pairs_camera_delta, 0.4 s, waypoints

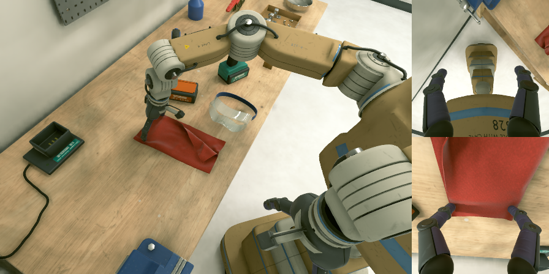R -176 -42 853, -26 47 84, -41 74 -54, 102, tips 0 -57 146, 0 62 146. L 135 182 415, -8 56 82, -27 -81 52, 126, tips 0 75 146, 0 -74 147. Camera 709, 9 -56 -82

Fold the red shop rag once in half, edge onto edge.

R: position x=+2 y=-3 z=+5 rotation rx=+0.0 ry=+0.1 rz=+0.0 grip=+17 thumb thumb_x=+0 thumb_y=-9 thumb_z=-1 index index_x=+0 index_y=+8 index_z=+0 | L: position x=+0 y=+0 z=+0 rotation rx=+0.0 ry=-0.1 rz=+0.0
